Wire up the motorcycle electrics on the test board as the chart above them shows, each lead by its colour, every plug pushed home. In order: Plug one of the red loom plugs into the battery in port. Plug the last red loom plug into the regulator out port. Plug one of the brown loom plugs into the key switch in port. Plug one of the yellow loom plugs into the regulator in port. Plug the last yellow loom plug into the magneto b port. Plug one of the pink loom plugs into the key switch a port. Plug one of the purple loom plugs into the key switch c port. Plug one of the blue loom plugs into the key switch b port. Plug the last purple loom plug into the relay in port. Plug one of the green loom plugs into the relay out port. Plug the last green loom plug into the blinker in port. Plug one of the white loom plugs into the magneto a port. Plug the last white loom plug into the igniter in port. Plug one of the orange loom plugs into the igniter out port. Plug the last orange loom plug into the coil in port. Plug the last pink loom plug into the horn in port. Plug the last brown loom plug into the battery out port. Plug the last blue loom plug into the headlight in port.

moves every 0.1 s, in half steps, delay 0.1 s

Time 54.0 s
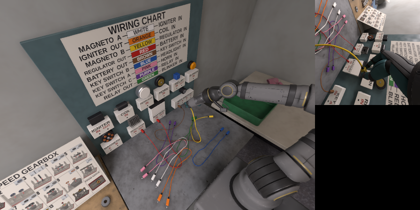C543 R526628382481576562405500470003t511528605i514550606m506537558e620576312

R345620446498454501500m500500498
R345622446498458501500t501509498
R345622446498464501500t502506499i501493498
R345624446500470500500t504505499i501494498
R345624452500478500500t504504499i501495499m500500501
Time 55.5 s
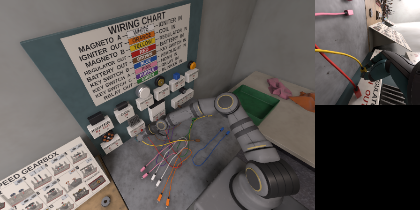C543 R457680375460577550421500438002t510528605i513549606m505537560e561602355

Rm500500498
hold
Rm500500499
hold
R499500498
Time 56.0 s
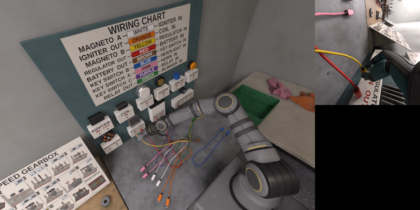C543 R457680374460577550421500438002t509529604i514549606m505537558e561602355

hold
hold
hold
hold
R502502506497508499500
R499504511497518497500
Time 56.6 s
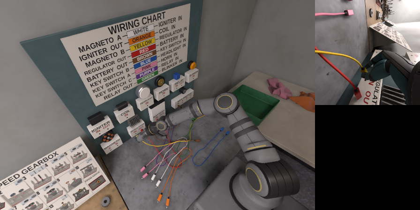C543 R457680374460577550421500438002t509529604i514549606m505537557e561602355

R496504512494524496500
R489500512494526496500
R489496512
R489496512t502507498m500500499
R493498511499504498500i501494498
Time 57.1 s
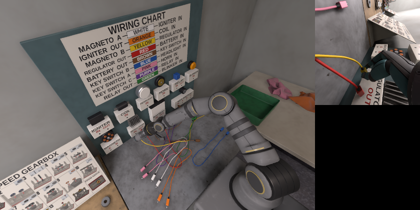C543 R456681377469579553414500450002t509529604i514549606m505537557e554596351

R492498509
R494498508i501493498
R494496513t501508498
R494496515t500510497i501491497m500500499
R494494519t500512497i501490497m500500498
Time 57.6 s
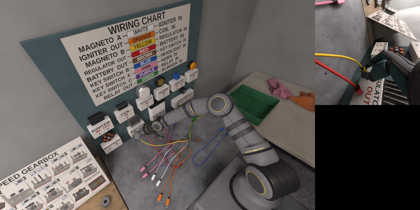C543 R455680378471580553413501451002t510529604i514549606m505537557e552597351

R492496520t499513496
R491498518t499514496i501488496m500500498
R494498513t500511496i501489496m500501498
R495498510t502509498i501491497
Rt503507498i501493498
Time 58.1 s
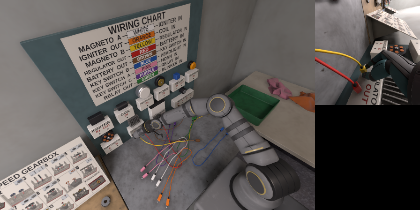C543 R453680380471580552413501450000t507530604i514548605m505538554e552599351

Rt503506499i500495499m500500501
Rt503505499i500496499m500499502
Rt503504499m500499503
Ri500496498m500499504
Rt502503499
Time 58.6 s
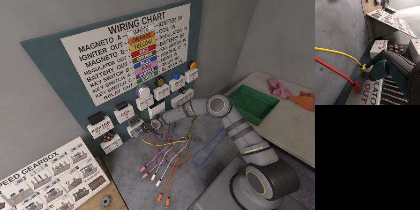C543 R453680380471580553413501450002t510529605i514550606m505537556e552599351

R503500501t501502500i500498500m500500501
R506500494t499500500i500500501m500500498
R511500488501492502500t499499500m500500498
R513504483506476504500t500498500i500501500
R515502487506470506500t500498500i500501499m500500499
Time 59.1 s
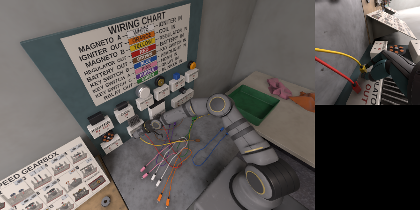C543 R454680380469579552414501449004t509528605i513551607m505537556e552598351

R510500492506476506500t501497500i500503499
Rt502493499i500507499m500500502
Rt502495500m500501503
Rt502497500i499504500m500500504
Rt502500500i499501500m500501503
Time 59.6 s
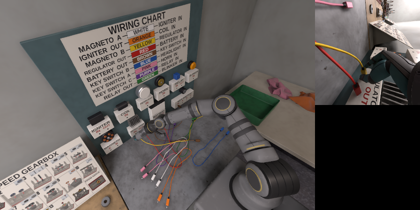C543 R455680378461577551421500438013t511521604i514557606m505537558e560605356

Rt501505500i499496500m500499504
Rt501507500i500493500
hold
Rt501505500i501493500m500500501
Rt500501499i500497499
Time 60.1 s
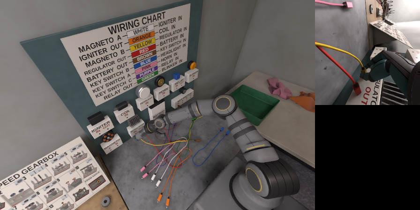C543 R455680378460577551421500438005t513527605i513552606m505536562e560605356

Rt501508497i502491496m500500499
Rt502518493i503482492m500500497
Rt503526489i505476488
Rt504527488i505475488m500500497
Ri505475487m500500497
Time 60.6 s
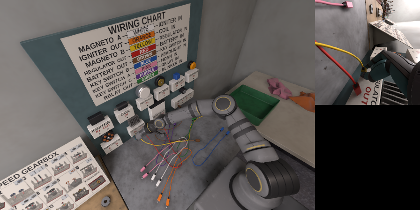C543 R455680378461577551421500439001t512529604i513548605m505536559e560606356

R500498500t504527487
R497500503t504526488m500500497
R492500509t504524489i505477488
R489500512t504523490i504478489m500500497
R487498517t503522491i504479490
R487500519t501521491i504480490m500500498
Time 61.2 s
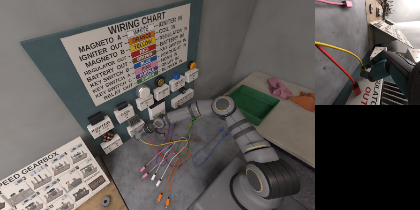C543 R454680378461577550421500438001t515529604i513548605m506537555e559606356

R490500520i503480491m500501498
Rt498521491i503481491
Rt497523490i503479490
Ri502478489
Rt497524489
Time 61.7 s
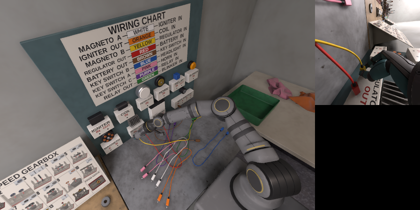C543 R453680379461577550421500438001t517529604i516548605m506538553e559608356

hold
hold
R496500512
R497500509
R500500506t497523490
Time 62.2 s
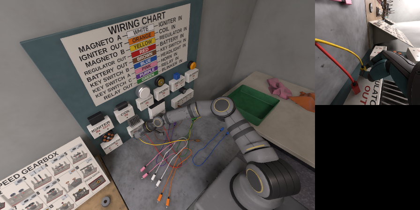C543 R453680379461577550421500438001t516529604i514548605m506538553e559608356

R501500504
hold
R500500506
R497498509
R494498513t498522491i504479490
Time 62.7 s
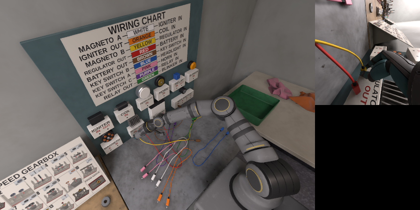C543 R453680379461577550421500438001t515529604i514548605m506538553e559607356

R492498515
R491498518
hold
Rt498521491i504480491
hold
Rt500522491i504479490
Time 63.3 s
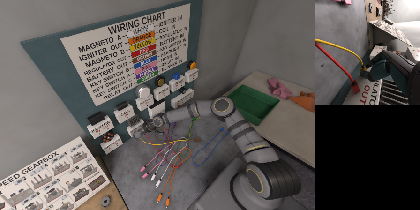C543 R453680380461577550422500438001t516529604i514548605m506538553e559608356

hold
Rt500523490i504478489
hold
R496500512t499518493i502483492
R497500505t499506498i500494498
R501500497t499499500i497500500
R510492486t498499500i493501500
R519478481t499498500i497501500
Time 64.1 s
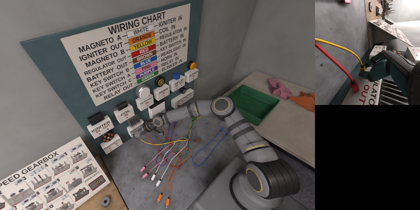C543 R453679380461577550421500438004t517527604i515550605m506538553e559607356

R539464479500508500500t500498500i499502500
R561456486500518500500t500495500i500505499m500500501
R588456511500534500500t498496500m500500502
R609462538500548500500i499504500m500499506
R624472564500562500500t497499500m500500505
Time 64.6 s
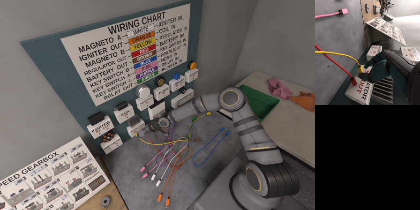C543 R463672378466576555415500448011t515523604i514555605m506537554e563593352

R630478581500570500500i499502500m500500505e498402429
R629482590500574500500i500501500m500500502e486422433
R627486591502576499500m500500502e480440439
R626488589502578499500m500500502
R625492585502578499500
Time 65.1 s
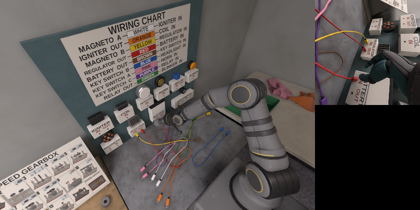C543 R490669394495577564400499493012t513522604i513557605m506537560e563574340

R626494583502578499500m500500502
R627496578501576497500
R629496573501576497500
R630498569501576497500
R633500564501578497500e465506490
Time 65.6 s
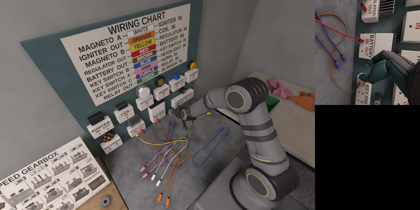C543 R517668409528576558410499544012t513522604i513557605m506537562e557569332

R634504561501578497500e468514500
R636506556501576497500
R638510553501574497500
R643514552499574498500
R645522551499572498500
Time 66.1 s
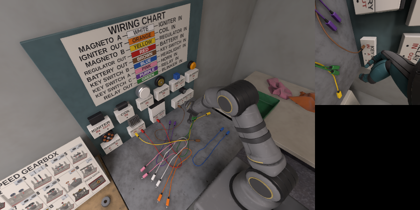C543 R545668420554576536445499584012t513522604i513557605m506537562e551572332

R643534550499568498500
R633548545499558498500
R603562538499540498500
R570574527
R537570515
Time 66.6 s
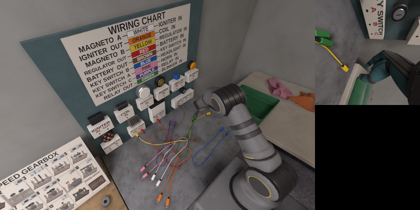C543 R572677428565575511483500599012t513522604i513557605m506537562e551582342

R515558508
R503536503
R501518502500500500500
hold
hold
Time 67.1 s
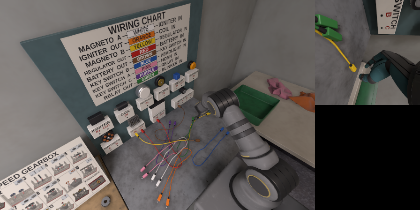C543 R575686429565575510485500599012t513522604i513557605m506537562e550590347

hold
R497500511502502499500t500501500i500498500
R497502522t500503500i500497500
R497516522t500511497i501489497m500500498
R499532515t500502500i500498500m500500501
R499536504t500498501i500502501
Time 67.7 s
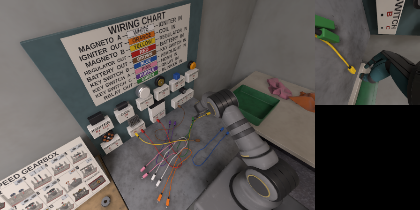C543 R575686432566575510486500599007t513525604i513553605m506537562e551592348

R499530498
R501516489
R501508485
R503504484
R504508486
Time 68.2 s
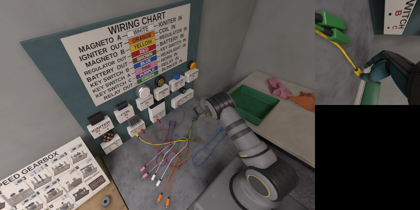C543 R575692431566575510486499599010t513524605i513555606m506537563e549596349

R502514493
R501520496
R500520500
R500516500
hold
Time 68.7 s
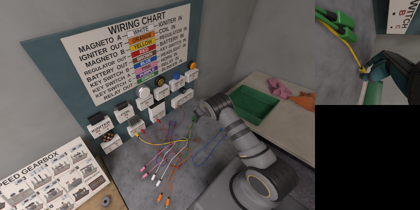C543 R575695429566575510486500599010t513524605i513555606m506537563e549597349

R500504500
Ri499500500
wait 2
Rt501506500i501494500
hold
Rt501506500i501493500
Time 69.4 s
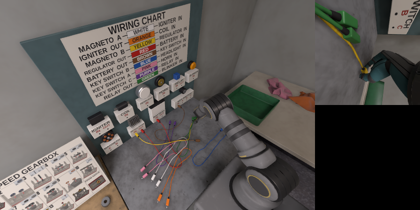C543 R575696429566575510486500599009t512524605i512555606m506537563e549598350

Rt501508498i501491498m500500499
R501494497t502515495i503484494m500500497
R504480494t502517493i503482492
R514466479t501513495i502486494m500500497
R529460455t501508497i502492497m500500497
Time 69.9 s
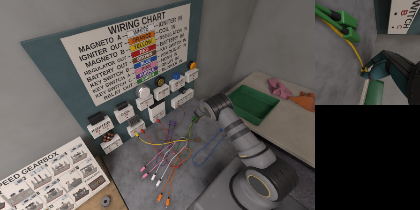C543 R575695429566575510486500599001t513529604i513550606m506537560e549597349

R544464422t500507498i501493498
R555472393t501509497i502490497m500500497
R556476370t501513496i502487495
R547476354t502515495i503484494m500500497
R529470345t502516494i503483493
